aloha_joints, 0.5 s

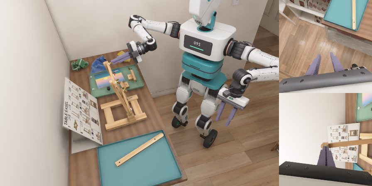R joints 115 43 -106 114 30 -95 -158, 621 -292 369, 85 -47 -22, -6 33 -94, 2. L joints 117 70 -104 103 94 -86 30, 490 381 208, 26 -1 -97, -4 -100 0, 42. Torso joints 379. Base. Camera 1194 553 1042, -48 -54 -69, -69 72 -9
[2.047, 1.218, -1.818, 1.791, 1.639, -1.506, 0.520, 0.33, 2.012, 0.754, -1.854, 1.995, 0.531, -1.658, -2.757, 0.02, 0.379, 0.000, 0.000, 0.000]

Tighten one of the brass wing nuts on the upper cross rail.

[2.047, 1.218, -1.818, 1.791, 1.639, -1.506, 0.520, 0.33, 1.818, 0.780, -1.628, 2.000, 0.418, -1.723, -2.009, 0.03, 0.379, 0.000, 0.000, 0.000]
